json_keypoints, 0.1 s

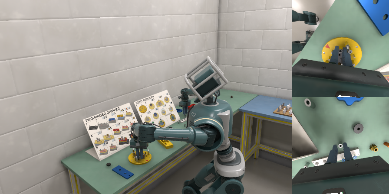R 233 -690 37, -1 0 -100, -59 -81 1, 19. L 458 96 42, 0 0 -100, 100 -1 0, 13. Base. Camera 63 1309 861, 25 -92 -31, -97 -24 -6
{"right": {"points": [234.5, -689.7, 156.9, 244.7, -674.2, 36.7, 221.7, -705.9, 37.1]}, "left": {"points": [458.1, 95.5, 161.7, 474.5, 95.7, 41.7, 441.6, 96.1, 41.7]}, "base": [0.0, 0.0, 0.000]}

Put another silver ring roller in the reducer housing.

{"right": {"points": [234.1, -689.7, 146.2, 244.5, -674.2, 26.0, 221.5, -706.0, 26.3]}, "left": {"points": [458.0, 95.6, 154.9, 468.3, 95.8, 34.9, 448.0, 96.0, 34.9]}, "base": [0.1, 0.0, 0.000]}
